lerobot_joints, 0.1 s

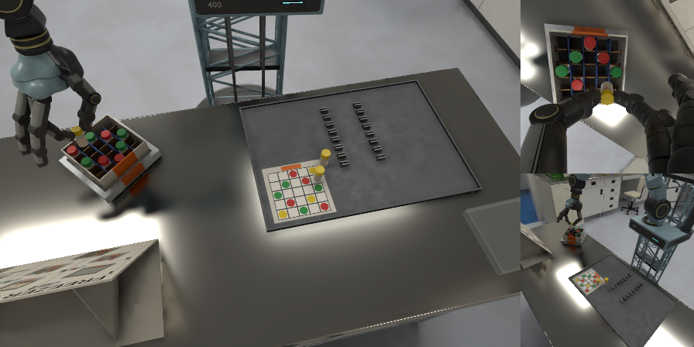R joints 17 25 -26 120 39 32 -33, 551 -343 1002, 24 0 -97, 75 -64 18, 14, tips 0 -20 175, 30 94 176, 0 17 177, -30 95 177. Torso joints 530. Camera 1022 30 1583, -51 2 -86, 4 100 0
{"j1.pos": 17.0, "j2.pos": 25.1, "j3.pos": -26.1, "j4.pos": 120.1, "j5.pos": 39.3, "j6.pos": 32.3, "j7.pos": -33.0, "grip.pos": 9, "thumb_x.pos": 0.0, "thumb_y.pos": -20.2, "thumb_z.pos": 174.8, "index_x.pos": 30.3, "index_y.pos": 94.1, "index_z.pos": 176.4, "middle_x.pos": 0.0, "middle_y.pos": 17.2, "middle_z.pos": 177.4, "ring_x.pos": -30.3, "ring_y.pos": 94.9, "ring_z.pos": 176.6, "t1.pos": 530.3}

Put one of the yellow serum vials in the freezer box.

{"j1.pos": 17.7, "j2.pos": 25.6, "j3.pos": -25.5, "j4.pos": 120.2, "j5.pos": 40.1, "j6.pos": 31.5, "j7.pos": -33.9, "grip.pos": 0, "thumb_x.pos": 0.0, "thumb_y.pos": -4.4, "thumb_z.pos": 168.4, "index_x.pos": 30.3, "index_y.pos": 94.0, "index_z.pos": 176.4, "middle_x.pos": 0.0, "middle_y.pos": -6.9, "middle_z.pos": 166.4, "ring_x.pos": -30.3, "ring_y.pos": 94.7, "ring_z.pos": 176.7, "t1.pos": 530.4}
